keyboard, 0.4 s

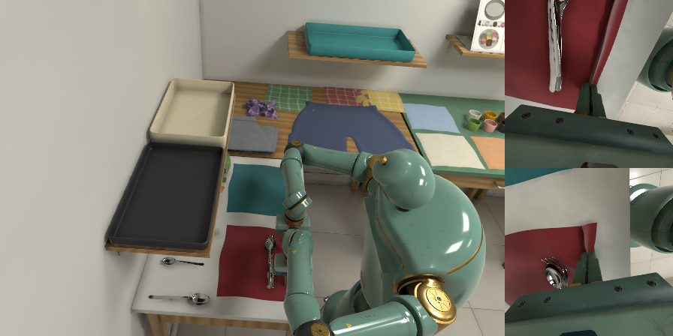R 184 1013 723, 0 100 0, 100 0 -4, 2. L 172 1012 568, 0 100 0, 100 0 -4, 2. Base. Camera 1028, 4 68 73, 100 -5 0

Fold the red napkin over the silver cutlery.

R> a10 r25 l2 x2 L> a9 r25 s1 l2 z3
